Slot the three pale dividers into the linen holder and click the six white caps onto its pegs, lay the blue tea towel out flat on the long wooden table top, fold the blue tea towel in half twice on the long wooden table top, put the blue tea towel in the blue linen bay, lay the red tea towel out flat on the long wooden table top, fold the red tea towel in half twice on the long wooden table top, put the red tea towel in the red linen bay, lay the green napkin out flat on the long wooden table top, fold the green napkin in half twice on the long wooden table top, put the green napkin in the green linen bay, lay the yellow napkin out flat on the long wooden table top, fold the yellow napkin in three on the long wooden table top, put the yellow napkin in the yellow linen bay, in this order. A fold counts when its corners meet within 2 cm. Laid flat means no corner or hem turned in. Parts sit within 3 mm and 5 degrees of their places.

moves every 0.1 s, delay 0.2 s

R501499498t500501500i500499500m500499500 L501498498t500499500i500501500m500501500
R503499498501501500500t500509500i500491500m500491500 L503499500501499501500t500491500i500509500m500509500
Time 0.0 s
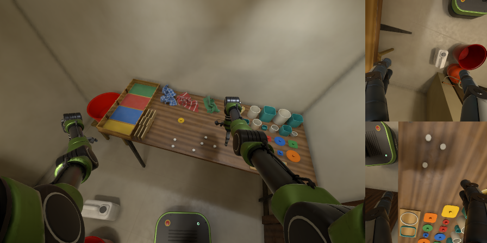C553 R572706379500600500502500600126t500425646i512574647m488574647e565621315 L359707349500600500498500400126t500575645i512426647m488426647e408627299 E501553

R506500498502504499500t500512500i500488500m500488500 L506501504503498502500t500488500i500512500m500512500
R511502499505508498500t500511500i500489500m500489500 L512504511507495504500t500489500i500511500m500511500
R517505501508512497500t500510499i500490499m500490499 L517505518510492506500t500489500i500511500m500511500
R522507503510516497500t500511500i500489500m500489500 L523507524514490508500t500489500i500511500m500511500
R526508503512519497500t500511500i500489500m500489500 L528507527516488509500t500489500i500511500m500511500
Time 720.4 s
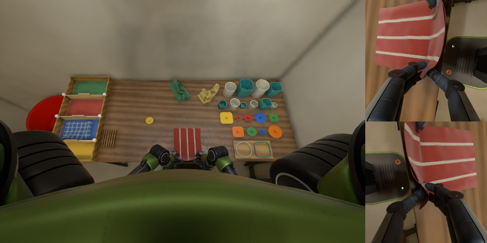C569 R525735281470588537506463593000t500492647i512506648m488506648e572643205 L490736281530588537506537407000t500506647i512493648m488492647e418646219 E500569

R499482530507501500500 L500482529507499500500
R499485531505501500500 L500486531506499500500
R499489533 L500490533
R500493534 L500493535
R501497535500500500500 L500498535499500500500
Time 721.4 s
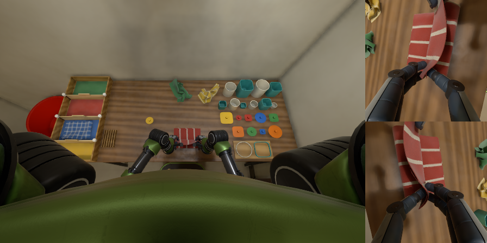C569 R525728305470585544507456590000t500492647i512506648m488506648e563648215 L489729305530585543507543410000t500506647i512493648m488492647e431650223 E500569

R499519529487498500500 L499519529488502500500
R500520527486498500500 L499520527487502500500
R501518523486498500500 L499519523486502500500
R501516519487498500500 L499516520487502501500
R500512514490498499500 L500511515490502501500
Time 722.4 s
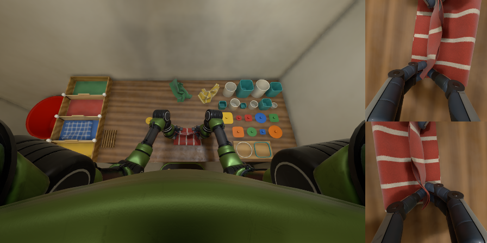C569 R527740320470594519505482598000t500492647i512506648m488506648e556654246 L492740321531593517501518402000t500506647i512493648m488492647e447654251 E500569

hold
hold
R500500500 L500499501
R499500501t500506496i500495497m500495497 L500498503t500494496i500505497m500504498
R499499504t500495499i500506499m500507499 L500498505t500506498i500494498m500494499
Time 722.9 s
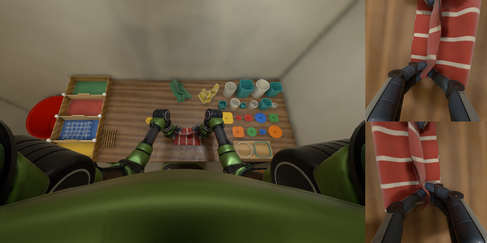C569 R527740320470594518505482598000t500492647i512506648m488506648e556654248 L491740321531594517501517402000t500506647i512493648m488492647e447654252 E500569

R499498507t500484499i500517499m500517499 L500497508t500517499i500485499m500485500
R500497511t500482499i500519499m500519499 L500497511t500519499i500482499m500483499
R500497513 L500497513t500515500i500486500m500487500
R500497515i500507500 L500497515m500494500
R500497516 L500497516
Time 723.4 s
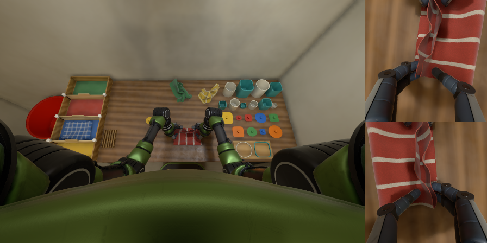C569 R527739323470594518505482598026t500478646i512521647m488521647e556654250 L491739324531594517501517402026t500522646i512479647m488479646e448654254 E500569

R500497517m500501500 L501497517
R500495516501500500500 L501496515
R500491513502500500500 L500492513501500500500
R500486508503500500500 L500487508503500500500
R499481504504500500500 L499481504504499500500
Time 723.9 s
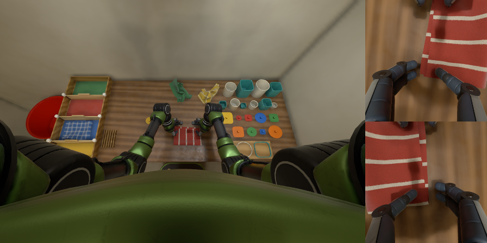C569 R527738329470594519505482598034t500474645i512525647m488525647e555654255 L492738330531594517501517402034t500526646i512475647m488475647e450653260 E500569

R499479500505501500500 L500478499505499500500
R499480498 L499480497505499500500
R499484498504501500500 L500485497
L500490498
R500495499 L500495499
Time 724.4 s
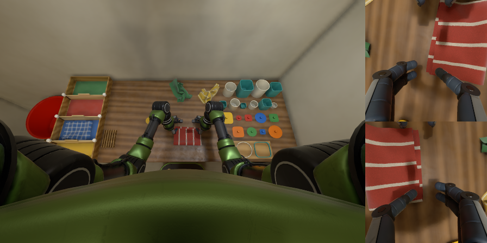C569 R527731331470593523505477597034t500474645i512525647m488525647e555654253 L492732331531593522502523403034t500526646i512475647m488475647e449654257 E500569

hold
hold
hold
hold
hold
hold
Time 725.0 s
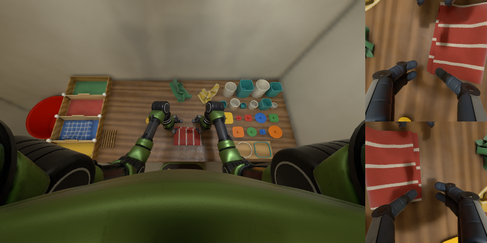C569 R527730331470592525506475597034t500474645i512525647m488525647e555654250 L492730331531592523502523403034t500526646i512475647m488475647e448654255 E500569

R499499499
L500499499
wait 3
R506497498501502500500 L500499498501502501500t500508500i500492500m500491500
R513495498503504500500 L501499496502505503500t500517500i500483500m500483500
R525490498506507501500 L502499494503510506500t500524500i500476500m500476500
R534485498508511501500 L503498492504514508500t500526500i500473500m500473500
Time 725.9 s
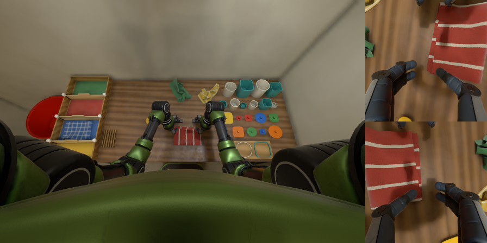C569 R527729331470592526507475597034t500474645i512525647m488525647e555654250 L492730331531592523501524403042t500530646i512471647m488471647e448654255 E500569

R539481498509514502500 L504498490505518510500t500523500i500476500m500476500
R538477499507517504500 L505498489505520511500
R533475501504519506500 L505498489505521512500i500493499m500493499
R527473504501520507500 L505498489505521512500
R522474505499521508500 L506499490505522511500
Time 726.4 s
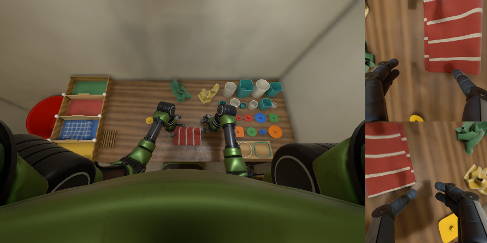C569 R540723331473588539523467592034t500474645i512525647m488525647e556654241 L493729328525594523479528406107t500563646i512438647m488438647e448654254 E500569

R519474506498521509500 L507500490503522511500
R517474506497521510500 L509501490502523509500
R517473506497521510500 L511502491500523508500
R516474506497521510500 L512503492499524507500
R516475506497521510500 L513503493498524507500
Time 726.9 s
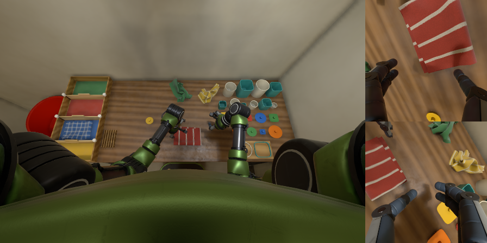C569 R549713333474586545551473582034t500474645i512525647m488525647e555654238 L495730324518596522449528419109t500564646i512437646m488437647e450654254 E500569

R516475506497521510500 L513503493497524507500
R517474507497521510500 L513504493497524507500
R517473507497521510500 L514504494497524507500
R517472507497521510500 L514504493497524507500
R517473506497521510500 L514504494497524506500
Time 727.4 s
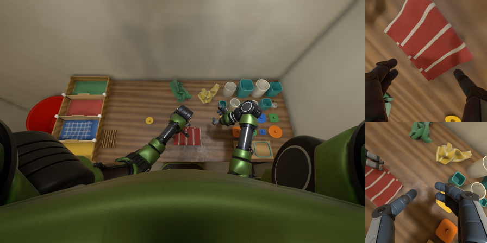C569 R555703336476584548575484565034t500474645i512525647m488525647e554654239 L500731322514598514423520439109t500564646i512437646m488437647e453653258 E500569

R517473506497521510500 L514504493497524506500
R516474506497521510500 L514504493497524506500
R516474507497521510500 L514504493497524507500
R515475506497520510500 L514504492497524507500
R514476505498519509500 L514504493498524507500
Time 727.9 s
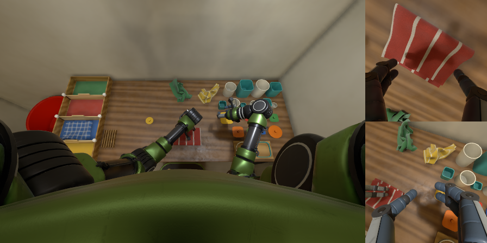C569 R562693338479583551591498541034t500474645i512525647m488525647e553654240 L505733319509599506406510467109t500564646i512437646m488437647e459652262 E500569

R511480504498515508500 L513505493498522506500
R508484502499512506500 L511506494498519505500
R505490501 L507508495498514503500
L504510497499509502500
L502511499500505501500
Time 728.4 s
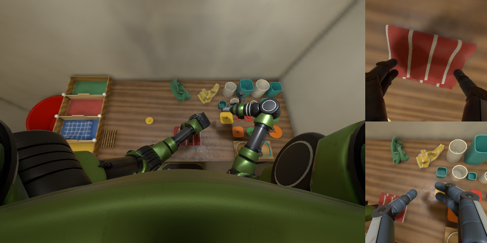C569 R567685341481583553597509521034t500474645i512525647m488525647e553654240 L510735317501600501400501495109t500564646i512437646m488437647e464651264 E500569

L501512499
L500512499
L499511498
L499509499
L499507499
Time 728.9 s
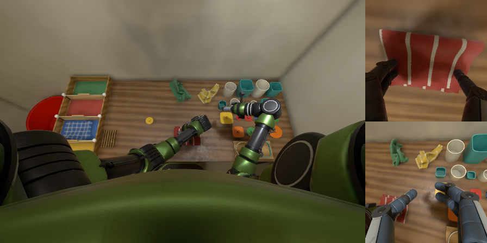C569 R568684341481583553598510519034t500474645i512525647m488525647e553654240 L511740316500600500400500501109t500564646i512437646m488437647e467650265 E500569

hold
hold
hold
hold
L499499498500499500500
L498499497500497500500
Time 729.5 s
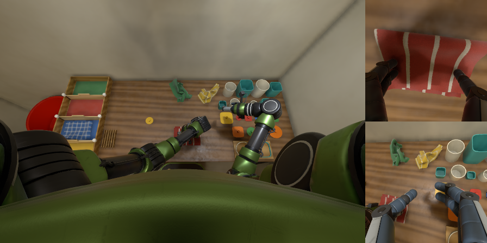C569 R568684341481583553598510519034t500474645i512525647m488525647e553654240 L511742316500600501400500501109t500564646i512437646m488437647e468650266 E500569

L497499496500493500500
L497500494500490500500
L496500493500487500500
L496499492500485500500
L495499491500484500500
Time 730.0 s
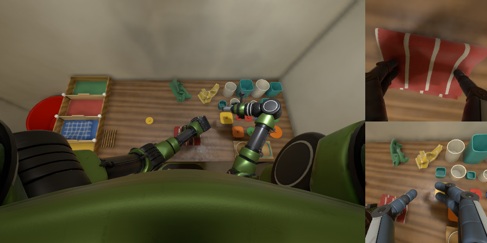C569 R568684341481583553598510519034t500474645i512525647m488525647e553654240 L510742315500600501400500494109t500564646i512437646m488437647e468650266 E500569

L495499490500483500500
L495500490500483500500
L495500490500484500500
L495500490500485499500
L495500491500486500500
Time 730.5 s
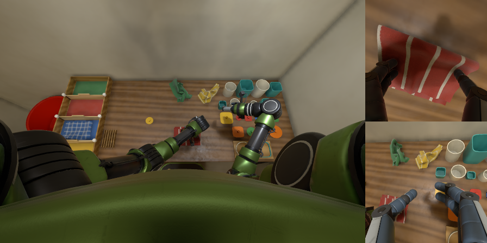C569 R568684341481583553598510519034t500474645i512525647m488525647e553654240 L509742312499600501404500473110t500564646i512437646m488437646e466650265 E500569

L496499492500488500500
L497499494500491500500
R499499499
hold
hold
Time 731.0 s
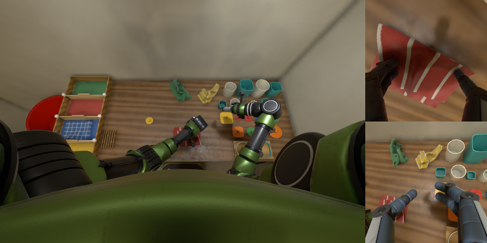C569 R568684341481583553598510519034t500474645i512525647m488525647e553654240 L508742309500600501410500457110t500564646i512437646m488437646e465651264 E500569

hold
L500500500500501500500
L500500501500503500500
L501500503500506500500
L502499504500510500500
L502499506500512500500
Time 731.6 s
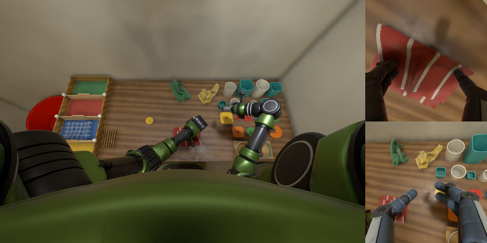C569 R568684341481583553598510519034t500474645i512525647m488525647e553654240 L508742309500600500409500458110t500564646i512437646m488437646e464651264 E500569

L503499507500514500500
L503499507500514500500
L503499507500514500500
L503500507500514500500
L503500507500514500500
